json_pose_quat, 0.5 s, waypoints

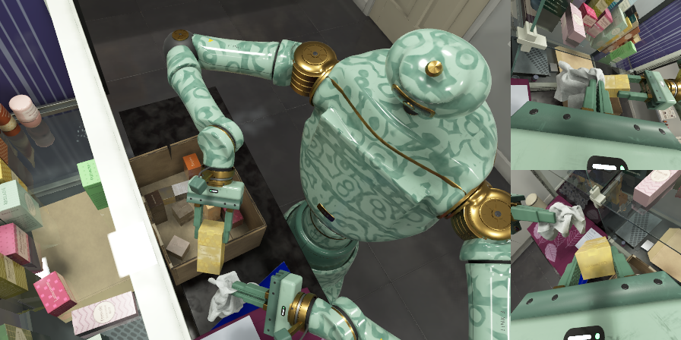R 456 -109 405, 50 51 -70, 63 -77 -12, 51. L 489 19 418, 40 -82 -40, -58 -57 59, 3. Base. Camera 633 102 1171, -40 -31 -86, -74 66 11
{"right": {"position": [0.456, -0.109, 0.405], "rotation": [0.178, -0.877, -0.289, -0.341], "gripper": 0.051}, "left": {"position": [0.489, 0.019, 0.418], "rotation": [0.430, 0.818, -0.176, 0.338], "gripper": 0.003}, "base": [0.000, 0.000, 0.000]}

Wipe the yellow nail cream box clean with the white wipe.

{"right": {"position": [0.476, -0.077, 0.425], "rotation": [0.071, -0.721, -0.524, -0.448], "gripper": 0.041}, "left": {"position": [0.508, -0.017, 0.450], "rotation": [0.479, 0.792, -0.160, 0.344], "gripper": 0.005}}
